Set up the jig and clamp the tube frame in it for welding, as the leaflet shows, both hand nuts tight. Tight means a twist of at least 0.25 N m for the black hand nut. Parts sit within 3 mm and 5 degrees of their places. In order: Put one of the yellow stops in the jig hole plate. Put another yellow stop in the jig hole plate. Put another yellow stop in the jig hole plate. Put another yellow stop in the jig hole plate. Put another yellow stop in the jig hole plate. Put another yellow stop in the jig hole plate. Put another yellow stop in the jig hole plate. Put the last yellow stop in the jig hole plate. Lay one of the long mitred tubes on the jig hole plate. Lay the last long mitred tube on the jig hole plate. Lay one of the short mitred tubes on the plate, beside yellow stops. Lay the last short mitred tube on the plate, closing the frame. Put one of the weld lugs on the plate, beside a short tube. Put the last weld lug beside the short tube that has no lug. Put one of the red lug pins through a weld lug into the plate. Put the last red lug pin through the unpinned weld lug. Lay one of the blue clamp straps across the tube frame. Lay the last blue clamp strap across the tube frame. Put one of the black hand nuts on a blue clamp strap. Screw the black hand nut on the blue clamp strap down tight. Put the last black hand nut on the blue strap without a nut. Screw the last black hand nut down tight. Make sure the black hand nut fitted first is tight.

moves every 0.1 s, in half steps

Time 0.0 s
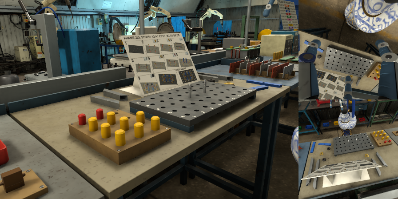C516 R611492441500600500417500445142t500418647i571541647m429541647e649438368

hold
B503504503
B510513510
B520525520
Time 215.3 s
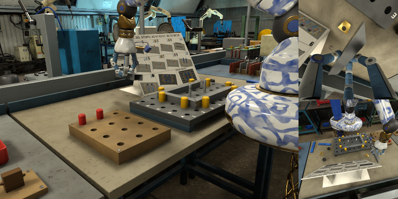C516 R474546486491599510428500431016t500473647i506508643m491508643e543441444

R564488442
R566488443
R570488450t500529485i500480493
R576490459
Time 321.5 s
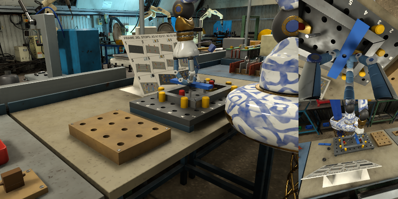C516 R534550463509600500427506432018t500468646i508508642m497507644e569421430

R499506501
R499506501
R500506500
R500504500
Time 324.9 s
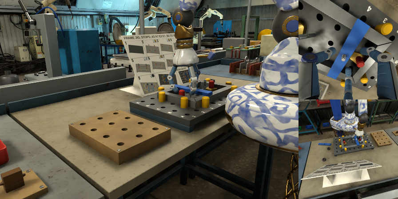C516 R534556463509600500427506432069t500457647i537521646m464521646e564424433

R501488499
R501474499
R501460501
R506452505500502500500
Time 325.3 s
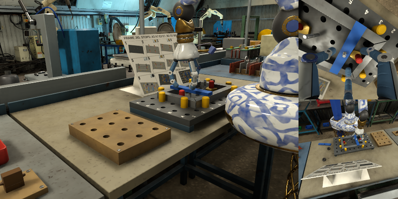C516 R534550463508600500427506432070t500457647i537521646m464521646e568422430

R521460516500512500500
R537476528500524500500
R551490539500532500500
R560496544503536500500
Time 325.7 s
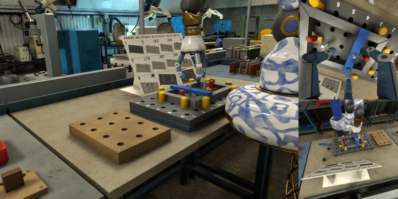C516 R542546469508600499416506446070t500457647i537521646m463521646e574419428

R564500545503538500500
R564500545503538500500
R561502545503538500500
R561502545503538500500
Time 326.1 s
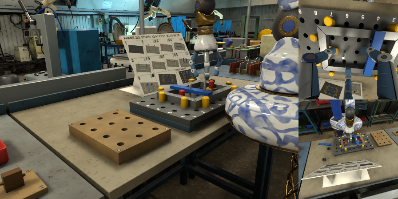C516 R556546479507600498404506471070t500457647i537521646m463521646e577419430

R561502545503538500500
R563500544503538500500
R563500544503538500500
R563502544503538500500
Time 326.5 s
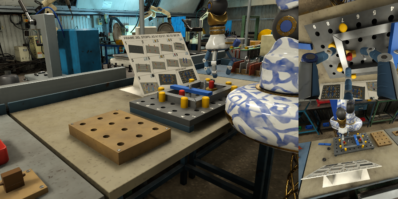C516 R569546488506600498400506499070t500457647i537521646m463521646e579420434

R561504545503538500500
R560504544503536500500
R559502546503538500500
R560502547501538499500
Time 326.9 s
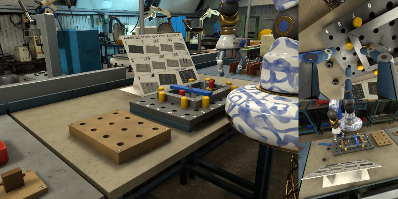C516 R582547497505600498404505526070t500457647i537521646m463521646e581422440

R560502547501538499500
R563500547503538500500
R564498545503538500500
R566500544503538500500
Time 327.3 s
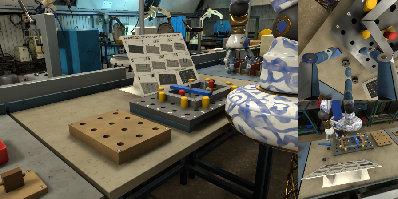C516 R596547506504600497414505551070t500457647i537521646m463521646e582425447

R566502544501538501500
R564504545501538501500
R560504544501536499500
R557504541501534499500
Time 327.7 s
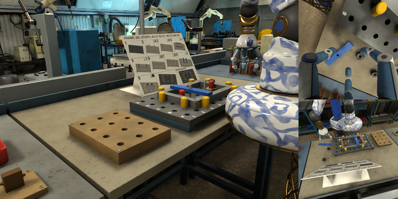C516 R609548514503600496431505572070t500457647i537521646m463521646e585429456

R554502539501534499500
R551504536503532500500
R548514533503528500500
R541528527500524500500
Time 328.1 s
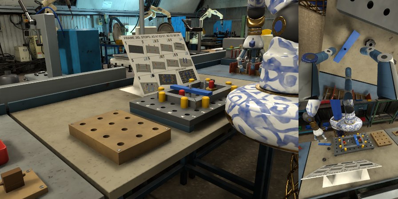C516 R620550521502600497448504586070t500457647i537521646m463521646e588435463

R528542520500516500500
R515550514503510500500
R505548507
R500542503
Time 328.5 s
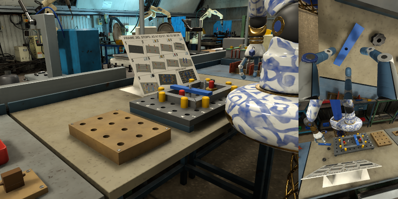C516 R622560524502600497454504589070t500457647i537521646m463521646e590441470

R500536500
R500528500500500500500
R500522500
R500516500
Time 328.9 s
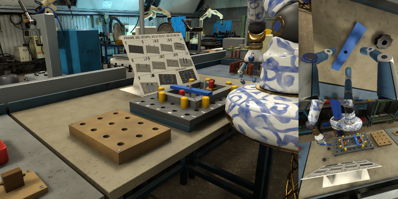C516 R622566524502600497454504589070t500457647i537521646m463521646e591444473

hold
hold
R500500500
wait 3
R500500500
R500502500
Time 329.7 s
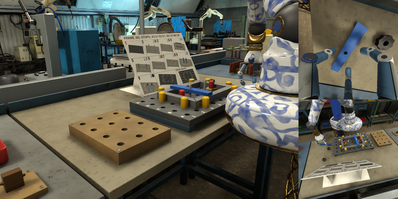C516 R622567524502600497454504589070t500457647i537521646m463521646e591445474

R500506500
R500508503
R500510503
R500512503
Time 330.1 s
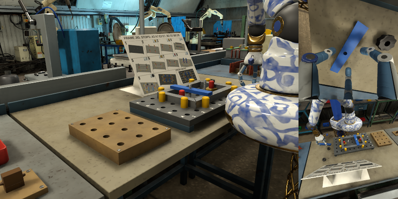C516 R623568524502600497454504589070t500457647i537521646m463521646e591446475

R500512500
R500510500
R500510500
R500510500
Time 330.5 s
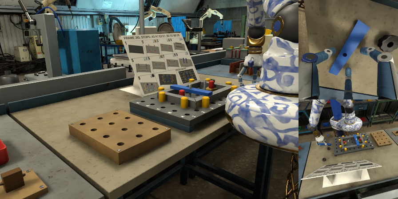C516 R623571524502600497454504589070t500457647i537521646m463521646e591447476

R501510499
R500508497
R499506499
R499504501
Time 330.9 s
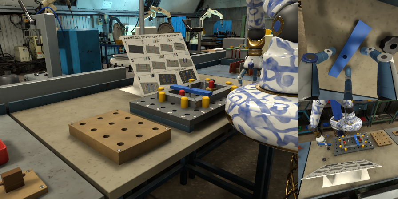C516 R623572524502600497454504589069t500457647i537521646m463521646e592448476

R500500500
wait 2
Rm499500501
hold
Ri500501501
R499500501t500504500i497499500m502499500
Rt500505500i496498500m504497500
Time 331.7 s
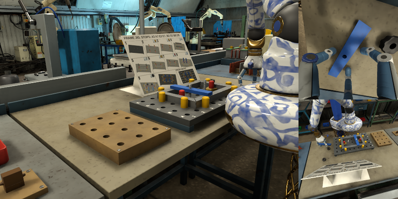C516 R622572524502600497454504589067t500459647i536521647m464521647e592448476

Rt500505500i496497500m505498500
Rt500505500i496497500m505498500
Rt500505500i496498500m505498500
Rt500505500i496498500m504497500
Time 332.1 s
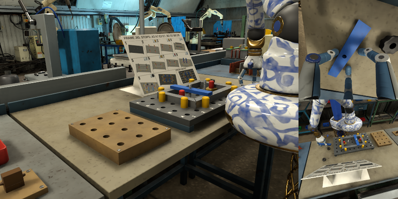C516 R622572524502600497454504589055t500465647i531518647m469518647e592448476

Rt500505500i496498500m504497500
Rt500505500i496498500m504497500
Rt500500499i496498500m504497500
Rt500499499i496498500m504497500
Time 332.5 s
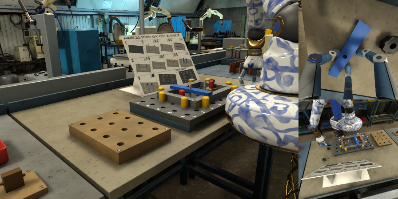C516 R622572524502600497454504589047t500467647i527515647m474515647e592448476

Rt500499500i496498500m504498500
Ri496498500m505498500
Ri496497500m505498500
Ri496497500m504498500
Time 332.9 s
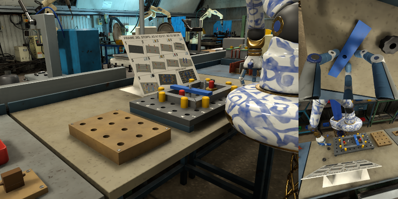C516 R622572524502600497454504589040t500466647i522513647m479512647e592448476

Ri496497500m504497500
Ri496498500m504497500
Ri495498500m505497500
Ri500500499m505497500
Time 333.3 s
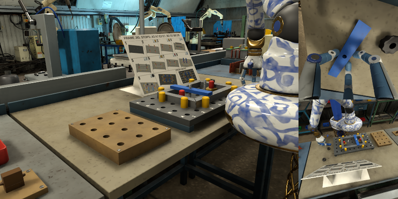C516 R622572524502600497454504589034t500466647i518511647m483511647e592448476

Ri501500500m505497500
R501502499m506496500
Rm506496499
Rm506495499
Rm507494499
Rt500502499i499499499m503497498
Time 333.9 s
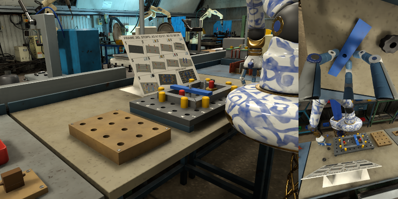C516 R623572525502600497454503589032t500466647i519511647m488509648e592448476

R498504496t500512496i488493494m512491492
Rt500521493i478487488m521485484
R499502499t500525490i475485484m526482479
Rt500525490i483486488m520482483
